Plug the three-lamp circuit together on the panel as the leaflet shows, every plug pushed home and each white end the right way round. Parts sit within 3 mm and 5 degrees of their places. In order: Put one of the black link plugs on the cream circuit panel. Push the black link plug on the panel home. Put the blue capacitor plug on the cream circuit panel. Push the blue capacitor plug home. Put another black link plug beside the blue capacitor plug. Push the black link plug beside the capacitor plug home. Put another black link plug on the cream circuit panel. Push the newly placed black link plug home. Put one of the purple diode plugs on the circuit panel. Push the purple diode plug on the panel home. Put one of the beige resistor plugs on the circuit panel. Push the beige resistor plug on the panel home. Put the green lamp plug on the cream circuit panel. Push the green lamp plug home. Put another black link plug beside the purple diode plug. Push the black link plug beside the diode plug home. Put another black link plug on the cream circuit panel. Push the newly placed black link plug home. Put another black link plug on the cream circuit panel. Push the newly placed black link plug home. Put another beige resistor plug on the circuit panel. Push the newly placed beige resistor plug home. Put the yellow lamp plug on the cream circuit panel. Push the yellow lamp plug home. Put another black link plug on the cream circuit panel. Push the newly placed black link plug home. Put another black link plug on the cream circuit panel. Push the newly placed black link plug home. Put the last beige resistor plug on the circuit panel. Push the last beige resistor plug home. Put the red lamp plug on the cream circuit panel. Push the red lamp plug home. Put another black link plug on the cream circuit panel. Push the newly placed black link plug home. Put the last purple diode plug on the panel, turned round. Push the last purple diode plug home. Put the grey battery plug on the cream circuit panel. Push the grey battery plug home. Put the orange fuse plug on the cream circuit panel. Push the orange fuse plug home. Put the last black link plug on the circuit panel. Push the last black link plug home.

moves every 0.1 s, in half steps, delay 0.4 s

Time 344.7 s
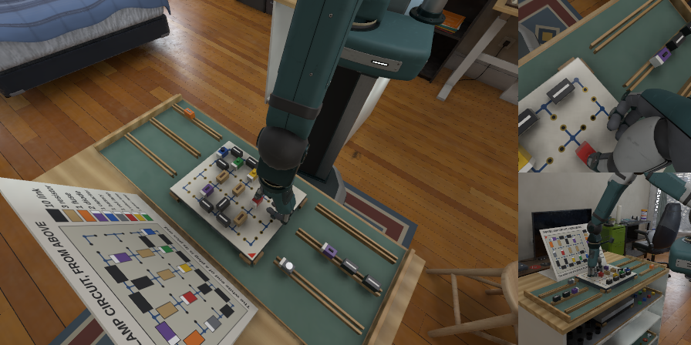C556 R509630319450580534566561456021t515540624i523575599m505576603e534499355

R500520500t501506498
R498520500t501508498
R498518500t502511497
R498516500t502513496
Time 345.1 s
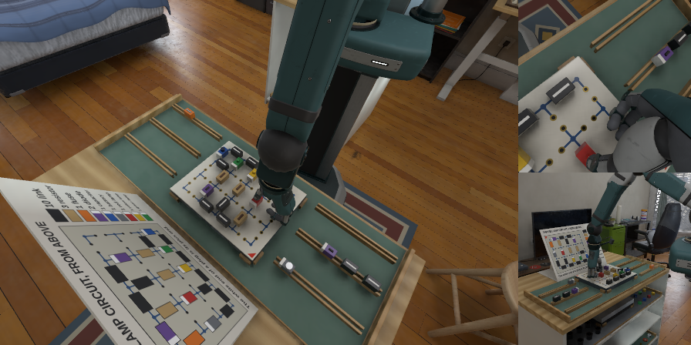C556 R509632319450580534566561456023t515537624i523575599m505576603e534500355

Rt502513496
Rt501513496
hold
Rt501510497
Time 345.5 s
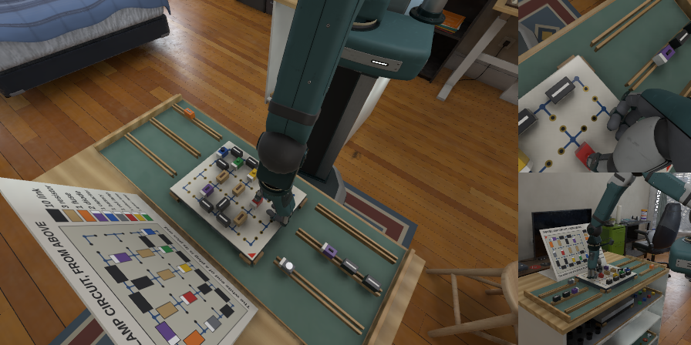C556 R509632318450580534566560456020t516540624i523575599m505576603e534501354

Rt502507497
Rt502505498
Rt502502499
R498516502
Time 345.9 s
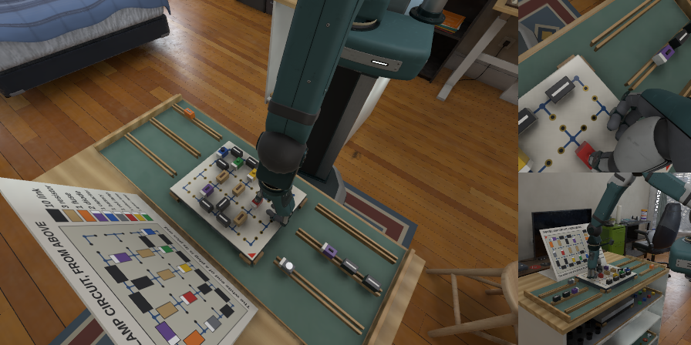C556 R509632318450580534566560456018t514542624i523575599m505576603e534501355

R496516502
R496516502t502505498
R496516502t502507498
Rt502508497
